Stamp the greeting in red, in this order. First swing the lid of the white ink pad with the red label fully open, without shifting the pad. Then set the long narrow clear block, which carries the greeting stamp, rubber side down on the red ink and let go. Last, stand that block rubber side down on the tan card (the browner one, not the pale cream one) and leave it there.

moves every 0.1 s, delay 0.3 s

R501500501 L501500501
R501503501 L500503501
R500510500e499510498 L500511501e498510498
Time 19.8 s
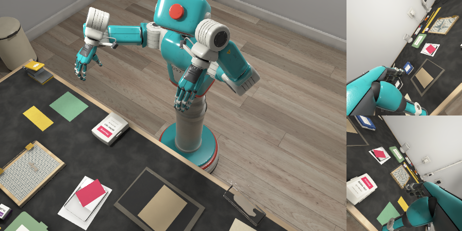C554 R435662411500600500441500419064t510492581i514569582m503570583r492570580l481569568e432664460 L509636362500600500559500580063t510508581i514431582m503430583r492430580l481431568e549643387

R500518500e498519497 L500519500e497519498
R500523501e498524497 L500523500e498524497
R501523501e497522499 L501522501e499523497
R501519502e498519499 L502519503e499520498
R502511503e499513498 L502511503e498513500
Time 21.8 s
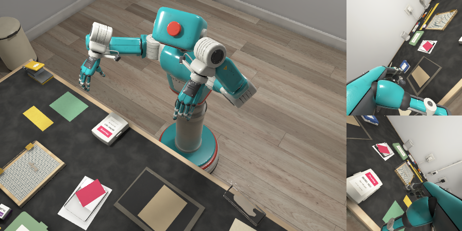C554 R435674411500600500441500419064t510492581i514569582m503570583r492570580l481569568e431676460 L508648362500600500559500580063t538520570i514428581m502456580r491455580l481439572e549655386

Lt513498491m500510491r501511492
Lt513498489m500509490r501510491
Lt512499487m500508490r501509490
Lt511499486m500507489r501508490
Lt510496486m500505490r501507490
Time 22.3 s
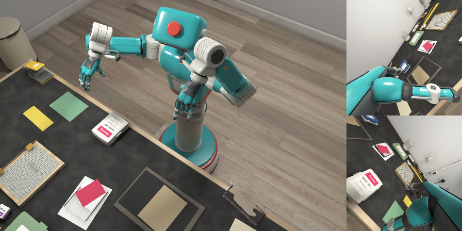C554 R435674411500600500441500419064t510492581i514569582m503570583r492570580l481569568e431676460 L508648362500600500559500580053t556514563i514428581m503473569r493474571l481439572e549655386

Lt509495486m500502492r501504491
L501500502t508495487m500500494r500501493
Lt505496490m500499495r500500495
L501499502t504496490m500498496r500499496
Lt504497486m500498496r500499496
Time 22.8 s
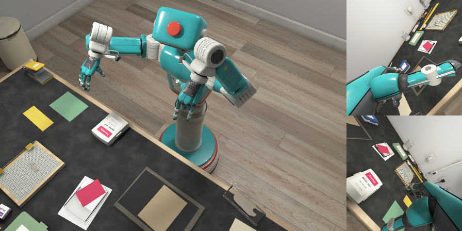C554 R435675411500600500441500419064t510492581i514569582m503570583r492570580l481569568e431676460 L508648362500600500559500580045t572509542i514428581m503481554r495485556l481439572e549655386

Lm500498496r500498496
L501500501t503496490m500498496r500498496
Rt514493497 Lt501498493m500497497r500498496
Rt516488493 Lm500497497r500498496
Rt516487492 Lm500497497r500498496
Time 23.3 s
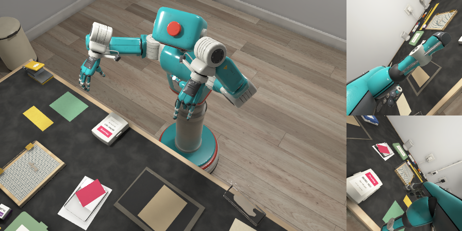C554 R435675411500600500441500419064t510492581i514569582m503570583r492570580l481569568e431676460 L509648363500600500559500580037t580500527i514428581m503479548r495483549l481439572e549655386

Rt515492492 Lm500497497r499498497
Rt512497495 Lr499497497
Rt514500495 Lr499497497
Rt513501494 Lr500497497
Rt514501492 Lr500497498
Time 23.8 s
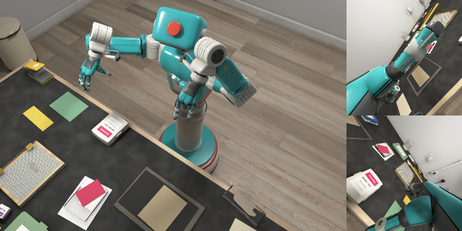C554 R435675411500600500441500419064t531479573i514569582m503570583r492570580l481569568e431676460 L509648363500600500559500580038t581499521i514428581m503474543r494480543l482439571e549655386

Rt513500491
Rt510501493 Lr500499499
Rt509502493
Rt511503491
Rt510503491
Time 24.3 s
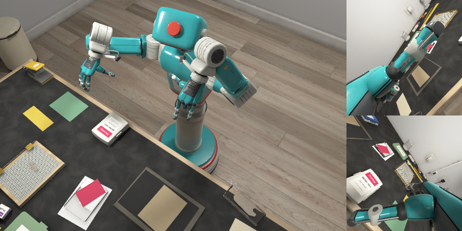C554 R435675411500600500441500419064t551482564i514569582m503570583r492570580l481569568e431676460 L509648363500600500559500580038t581499521i514428581m503473542r494475539l481440571e549655386

Rt508503491
Rt509503487
R501499502t508503487
Rt506503491
Rt505504491
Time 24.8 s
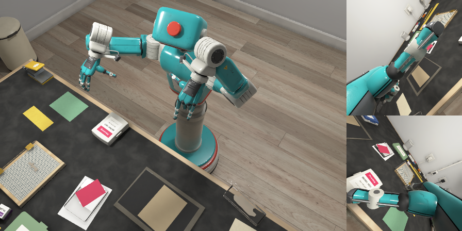C554 R435675411500600500441500419064t566487552i514569582m503570583r492570580l481569568e431676460 L509648363500600500559500580038t581499521i514428581m503473542r494475539l481440571e549655386

Rt505504491
Rt505505490
Rt504504490
R501500502500499500500t504505486 L500501502500501500500
R500503502498494500500e497504508 L496506503500506501500
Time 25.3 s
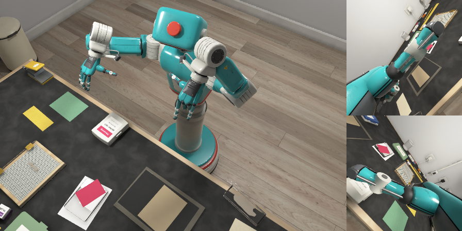C554 R435674411500600500441500419064t576494536i514569582m503570583r492570580l481569568e431676460 L509648363500600500559500580038t581499521i514428581m503473542r494475539l481440571e549655386

R498507502497487500500t501502492e495505515 L492512505500512503500e508509495
R496509503496483500500e495507519 L489516506501516504500e509512493
R496510504496482499500e495510520 L488518506502517504500
R496511504496483499500e496511517 L488518507502518504500
R497512503496483499500e497511514 L488518507501518505500
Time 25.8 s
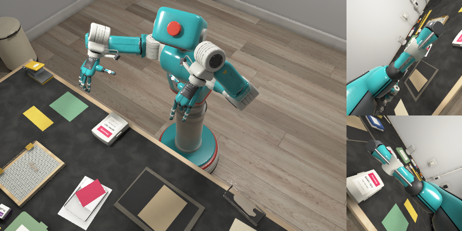C554 R434676411500600497452498412057t581503523i514569582m503570583r492570580l481569567e430677463 L506652364497600501568501573038t581499521i514428581m503473542r494475539l481440571e551657385

R497511503496482499500e497512512 L488518506501517505500
R496511503496482499500 L489518505501517504500
R496511503496483500500 L488518506501518504500
R496511503496483500500 L488518506501518504500
R496511503496482499500 L488518506501518504500
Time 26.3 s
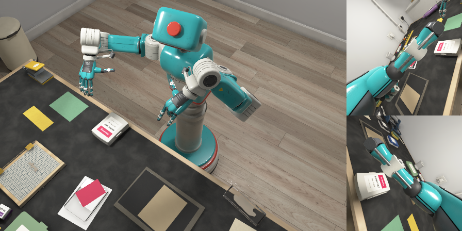C554 R432683413504599491483491402059t580501521i514569582m503570583r492570580l481569568e428682473 L499662367491599505588506548038t581499521i514428581m503473542r494475539l481440571e554665380

R497511503496482499500 L488518506501517504500
R497510503495483499500 L487518506501517504500
R497510503496483500500 L487519506501518504500
R496511503496482500500 L488519506501518504500
R496511502496482500500 L488518506501517505500
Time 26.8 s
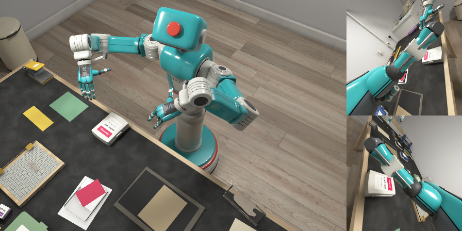C554 R430689414509599485515484402059t580501521i514569582m503570583r492570580l481569567e428688478 L492671370486598511598512517038t581499521i514428581m503473542r494475539l481440571e554673377

R497511502496482499500 L488517506502517504500
R498511502496482499500 L488517506501518504500
R498512502496483500500 L487518506501518504500
R498513502496483500500 L487518506501518504500
R498515502496482500500 L488518506501517504500
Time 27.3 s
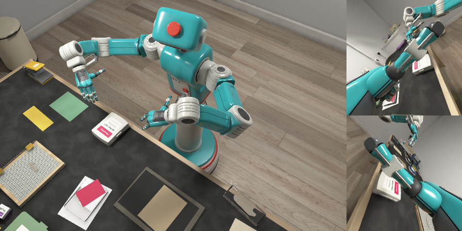C554 R428695414516597482545476414059t580501521i514569582m503570583r492570580l481569567e428692477 L485681373484597518597519485038t581499521i514428581m503473542r494475539l481440571e550680375

R499517501496482500500 L488518506501517504500
R502521500497484500500 L488519506501517504500
R504526498497487499500 L488521506501518504500
R504524497498492500500 L486526507501518504500
R504518497 L484530509501516504500
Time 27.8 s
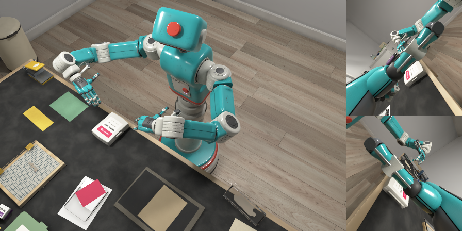C554 R426703415522596480570470435059t580501521i514569582m503570583r492570580l481569567e428696473 L478691376484595525585527455038t581499521i514428581m503473542r494475539l481440571e542687374

R504509499500499500500 L484532510501512503500
L486531510500508502500e484512505
L491525508500504501500
L495517506
L498509504
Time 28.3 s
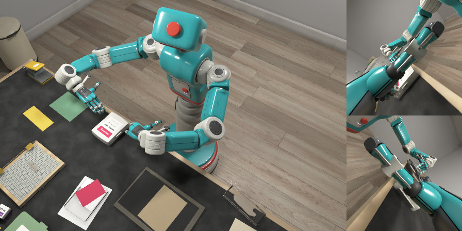C554 R428712413525595481576469443059t580501521i514569582m503570583r492570580l481569567e429701471 L469706380485594532568533435038t581499521i514428581m503473542r494475539l481440571e531695376

hold
hold
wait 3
L503499500
R503499500
L502499501
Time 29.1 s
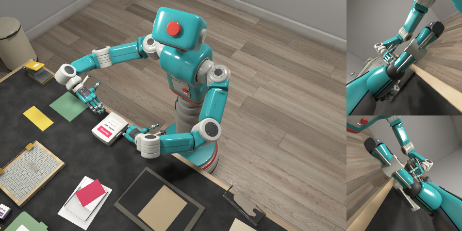C554 R428712413525595481576469443059t580501521i514569582m503570583r492570580l481569567e429701471 L467713382486594532567533433038t581499521i514428581m503473542r494475539l481440571e529698377

hold
hold
R502508500 L500507502
R503515499 L498514503
R503515499 L498516503
R504512499 L499513503
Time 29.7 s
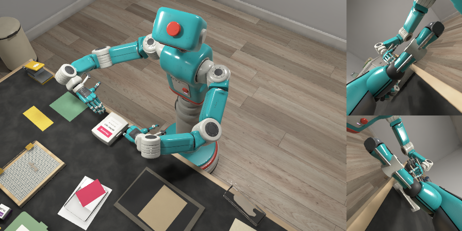C554 R428712413525595481576469443059t580501521i514569582m503570583r492570580l481569567e429701471 L467712382486594532567533433038t581499521i514428581m503473542r494475539l481440571e529698376

R506506497 L498508504
R506502497 L496503506
R506499497 L495500507501501499500
R506499497 L494498507502501498500
R506499497 L494498507503500498500
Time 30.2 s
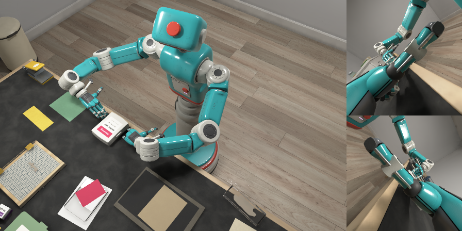C554 R429719412525595481576469443059t580501521i514569582m503570583r492570580l481569567e430704471 L465719383486594532567533433038t581499521i514428581m503473542r494475539l481440571e528702377

R506500497 L494498508503500498500i500492497
Rm500505499 L496499506i500486495l500499500
Rm500507499 Li499485495l497496499
L499500503i498485495l494492497
Rm500509499 Li497485495l492490496
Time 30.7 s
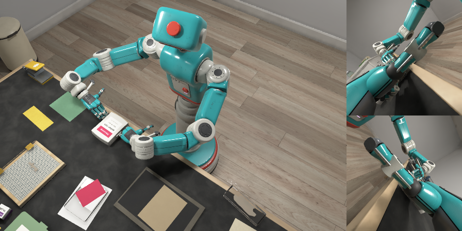C554 R431718410525595481575468443054t580501521i514566583m503564584r492567581l481569567e430704471 L462719386489593536567533434032t581499521i514440584m503473542r494475539l482442572e525701379

Li497485495l492490496
L499500503500500500500l494491496
Li501485496l498489495
Li504485496l502488494
Rr499506499 L500499504499497500500i508485496l506491496
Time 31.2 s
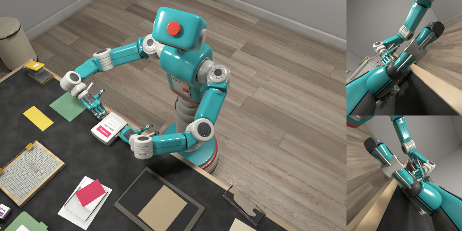C554 R431718410525595480575468442053t580501521i514565583m503562584r492566581l481569567e430704471 L462719386489593536567534434032t581499521i512441583m503473542r494475539l479442573e524701379

R505500499 L500498506496492501500i509485496l506495498
L501498508492490504500i509486496l505501500
R505501498r499505499 L500498507488492508500i505485496l503502501
Ri501506498 L500498505488495508500i498484496l501500500
Rr500504499 L499498504493498505500i494484497l498499500
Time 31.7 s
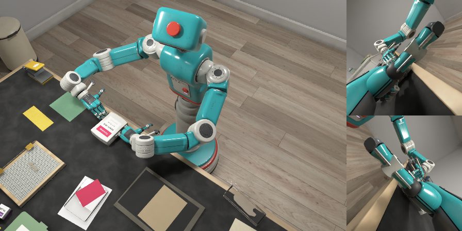C554 R431718410525595480575468443052t580501521i514565584m503562584r492566582l481569567e430704471 L462719386486593533571533438032t581499521i516441583m503473542r494475539l483441572e527702378

Ri501507498 L499499503i494484497l494495499
Li494484497l494491498e498497500
Li493484497l493490497
Ri501506498 Li493485497l495489496
Li493485496l498488495
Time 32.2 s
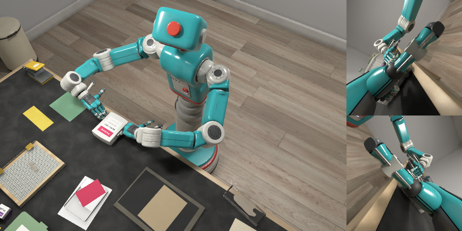C554 R431718410525595480575468442052t580501521i514564583m502562584r492566582l481569567e430704471 L462718387475595519573531439030t581499521i517445583m503473542r494475539l481447573e533703377

L499499502495500503500i496485497l505489495
Ri500504499 L499499502489500508500i500484497l507489495
L499499503489500508500i506484498l507489494
Rm500511498 Li508485498l506489494
Li509485497
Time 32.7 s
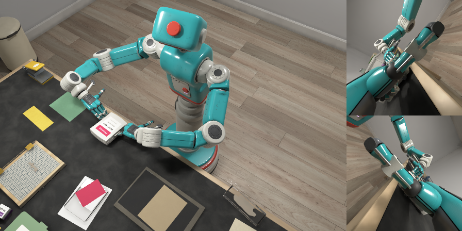C554 R431719410525595480575468442052t580501521i514565583m503561584r492565582l481569567e430704471 L462718387474595517573531439030t581499521i509444583m503473542r494475539l475440572e534702376

R504500500 Li509485497l502495497
Rr499502499 Li505485498l501500500
Li500484498
Li494484497
L499500501499503501500i494484497
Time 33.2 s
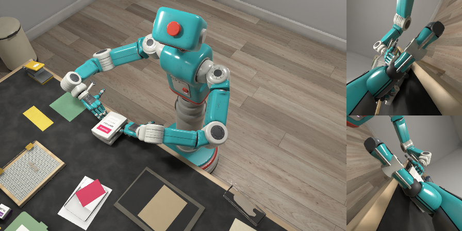C554 R431719410525595480575468442053t580501521i514565583m502562584r492567581l481569567e430704471 L461718386467594508571530436029t581499521i517446584m503473542r494475539l483433568e535702376

R502500500r500501500 L499500499496508502500i494484497
R501500500r500502500 L499499497494511502500i493484497
R501500501 L499499496494512502500i493485497
R502500502i500501500 L500498496494513502500i495485496
R502500502i500502500r500502499 L501498497494513502500i500484496
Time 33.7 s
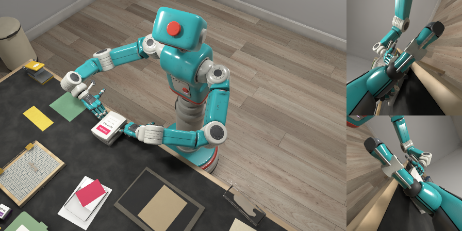C554 R431719410525595480575468442054t580501521i514567583m502563584r491567581l481569567e430704471 L461718386466594508567529432029t581499521i513446584m503473542r494475539l483434569e534702376

R501500502 L500498497494512501500i507484496
Rm500505500 L500499497495511501500i508486496
R501500502 L500498497495512501500i509486495
R501500502r501501500 L500497497496513501500i510487494
R500500502m500503499 L500497497497513500500i506487493
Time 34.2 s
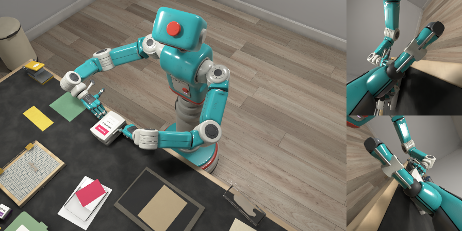C554 R431719411525595481575468443056t580501521i514568582m503566583r491569581l481569567e430704471 L461718383465594505549523416034t581499521i511437584m503473542r494475539l483434569e529701377

R499500502 L501498497497513500500i498492496
R498499503 L500498497497514499500i490500500
R497497505 L499496496498516498500i490506503l502499499
R496497506e499495500 L499496498499514498500i495507504
L501497500i500505503
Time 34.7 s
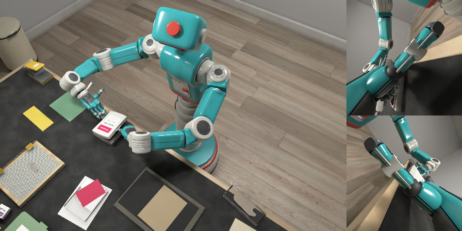C554 R430719411525595481576469443058t580501521i514568582m502569583r492571580l481569567e430704471 L460718381466594507528517406042t581499521i522420577m503473542r494475539l482433569e522698379

L503498501500502500500l501498499
Li501502501
hold
hold
hold
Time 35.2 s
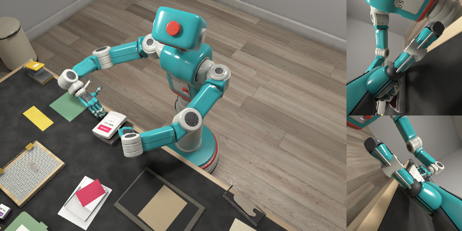C554 R428719413525595481576469443058t580501521i514568582m502570583r492571580l481569567e429703472 L459716380470595511511515402039t581499521i514427581m503473542r494475539l482434569e513692383

L503500503
hold
L503500503
hold
hold
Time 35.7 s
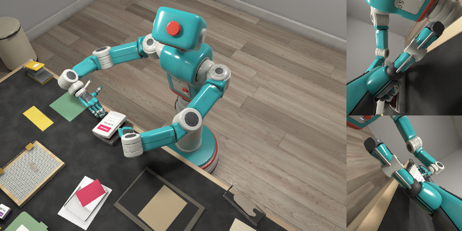C554 R428719413525595481576469443058t580501521i514569582m502570583r492571580l481569567e429703472 L459716380470595511511515402038t581499521i514428581m503473542r494475539l481433568e513692383

R494493506500501500500 L502497502
R487487512501503501500 L501494503l502499499
R484482515502508501500 L500491505500497500500
R485480516504513502500 L499490507501493500500
R487481515505516502500 L499489508502491500500
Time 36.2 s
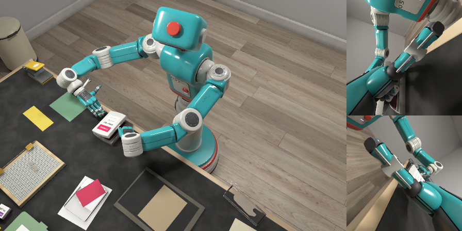C554 R426717414525595481575469442058t580501521i514569582m502570583r492571580l481569567e429702472 L459716380470595511511515402038t581499521i514428581m503473542r494475539l481433568e514692383

R489482514505518502500 L498489509502490501500
R490483513505518503500 L496488510502489501500
R490483512505518503500 L495488511502489500500
R489483511505518502500 L493489511502488500500e501495498
R490482511505517502500 L492490512502487501500
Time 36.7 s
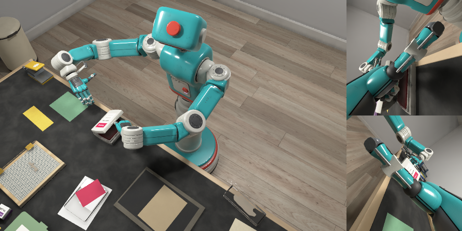C554 R418708422517597483558476422058t580501521i514569582m502570583r492571580l481569567e429697479 L457711383468594509524518405038t581499521i514428581m503473542r494475539l481432568e516693381

R492482510506517502500 L491490513503487501500
R493481508506518502500 L490491514503487500500
R493481507505518502500 L488493514502488500500
R494481507505517503500 L487495514501491501500
R496481506505517503500 L487497512
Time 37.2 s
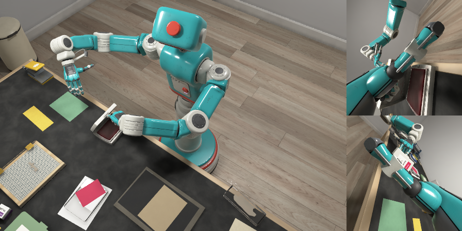C554 R412698428508599489530487406058t580501521i514569582m502570583r492571580l481569567e429692484 L452705389466594506545522413038t581499521i514428581m503473542r494475539l481432568e519692380

R497480505505517502500 L487498511500499500500
R497482505505516502500 L487499510
R497485505504513502500 L488500510
R499491503502508501500 L489501509
L490502508
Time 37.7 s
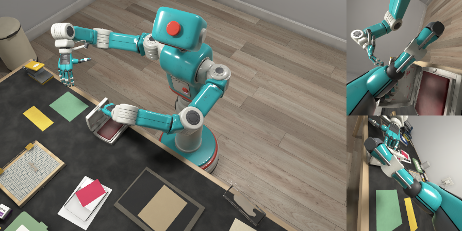C554 R408688431502600497499497400058t580501521i514569582m502570583r492571580l481569567e429687484 L444703396466594503554523419038t581499521i514428581m503473542r494475539l481432568e514690382

L495502505
hold
R502499500
L502499501
hold
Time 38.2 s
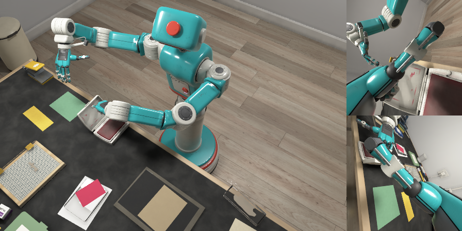C554 R407685432501600499489499401058t580501521i514569582m502570583r492571580l481569567e429685483 L438704399466594503554523419038t581499521i514428581m503473542r494475539l481432568e509689386

Lt500501502i500501500m500501502r500501502l502501501
L508495497500497500500t492508524i500503501m500493528r499497525l501499500
L517490491500492499500t477512541m499459540r498471542
L527485485500487498500t458513549r499454537
L535483480500484498500t441503539
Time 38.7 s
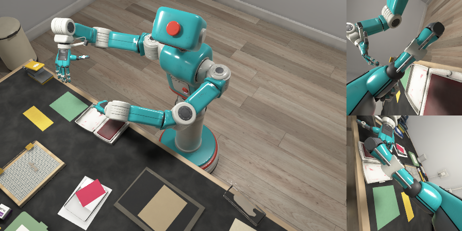C554 R407685432501600499490499401058t580501521i514569582m502570583r492571580l481569567e429685482 L439704399466594503554523419037t581498523i514429581m503474543r494476540l481432568e508689386

L541485477500482497500t449497522m500484500e539492482
L544490475500481497500m500494500r500492499e542493485
L545495473500481497500e544496489
L545499472500481497500t496499500e545499493
L546500471500481497500
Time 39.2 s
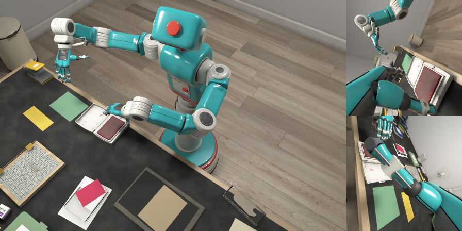C554 R407685432501600499490499401058t580501521i514569582m502570583r492571580l481569567e429685483 L455697388470595494575520437063t518510581i514431582m503432582r492432581l481432568e524687378

L546500471499481497500
L546499472499481497500
L545499472500481497500
L546499472500481496500
L547499472500481496500
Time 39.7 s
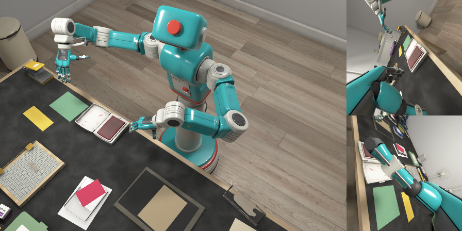C554 R407685432501600499490499401058t580501521i514569582m502570583r492571580l481569567e429685483 L478696373478596485593515467063t510508581i514431582m503430583r492430581l482432567e548686374

L547499472500481497500
L545500473499481497500
L545500473499481497500
L546500472500481497500
L546500472500481497500
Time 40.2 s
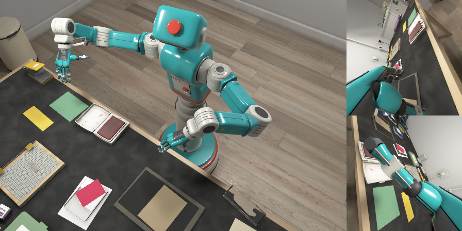C554 R407685432501600499490499401058t580501521i514569582m502570583r492571580l481569567e429685483 L503696357491597479600510501063t510508581i514431582m503430583r492430581l482431567e567686380

L545499474499481497500
L545500474499481496500
L546501472500482496500
L544504471500483497500
L541507472499485498500
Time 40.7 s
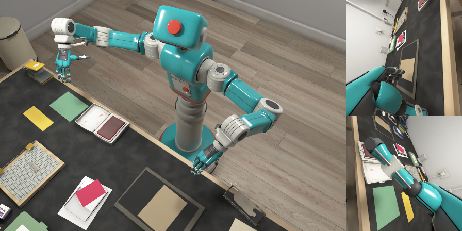C554 R407685432501600499490500401058t580501521i514569582m502570583r492571580l481569567e429685483 L527696342504597477593505535063t510508581i514431582m503430583r492430581l482431567e578686386

L537510474499488498500
L533512477499491498500
L526511481499493498500
L518509487500495499500
L510505493
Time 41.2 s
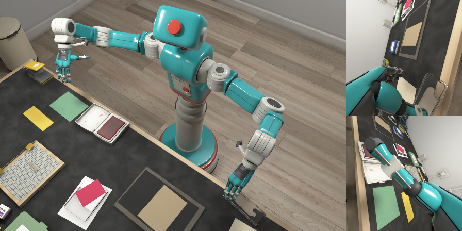C554 R407685432501600499490500401058t580501521i514569582m502570583r492571580l481569567e429685483 L549700327514597480581501559063t510508581i514431582m503430583r492430581l482431567e580686388

hold
hold
L500499501
hold
hold
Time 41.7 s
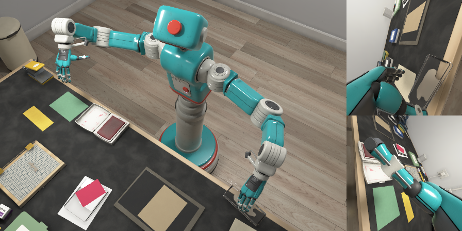C554 R407685432501600499490500401058t580501521i514569582m502570583r492571580l481569567e429685483 L556704321516597481577500564063t510508581i514431582m503430583r492430581l482431567e578686386

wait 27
L499511502
L499522503
L499524503500499500500
L499521502
L500516502
L500511502
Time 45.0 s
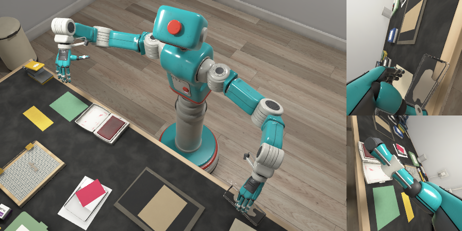C554 R407685432501600499490500401058t580501521i514569582m502570583r492571580l481569567e429685483 L555708322516597480577500564063t510508581i514431582m503430583r492430581l482431567e579687387

L500505501
hold
hold
hold
hold
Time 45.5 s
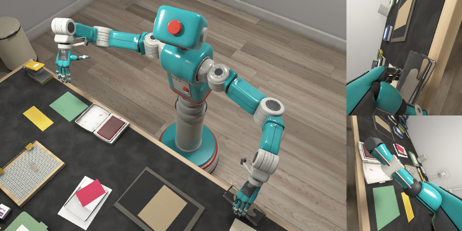C554 R407685432501600499490500401058t580501521i514569582m502570583r492571580l481569567e429685483 L555716322516597481577500564063t510508581i514431582m503430583r492430581l482431567e581688389

hold
L499499501
L498499501
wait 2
L500500501t500499501m500502500r500501500
Lt500490501i500508501m500505500r500504500l500503502
Lt500491501m500505500
Lm500505500r499504500
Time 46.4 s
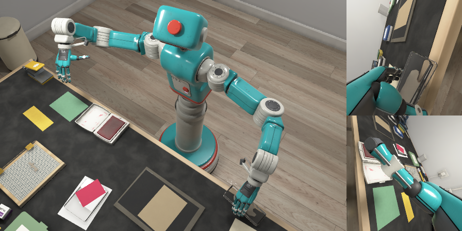C554 R407685432501600499490500401058t580501521i514569582m502570583r492571580l481569567e429685483 L554716322516597481577500564063t510508581i514431582m503430583r492430581l482431567e581688388

Lt500495500i500504500m500505500r499504500l500503502
Lt500495500i500504500m500505500r500504500l500504502
Lt500494500i500504500m500505500r500504500
Lt500495500i500504500m500505500r500504500l500503501
Lt499500500i500499500m500505500r500504500l500504501
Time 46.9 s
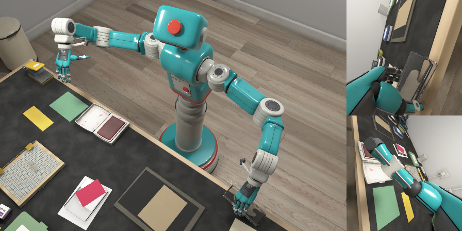C554 R407685432501600499490500401058t580501521i514569582m502570583r492571580l481569567e429685483 L554716322516597481577500564051t510498582i514439583m503436583r492436581l482435569e581688388

Lm500505500r500504500l500504501
Lm500502500r500504500l500507501
Lt501490500i500505500r500505500l500505500
Lt501488500i500506500l500503500
Lt501488499r500501500
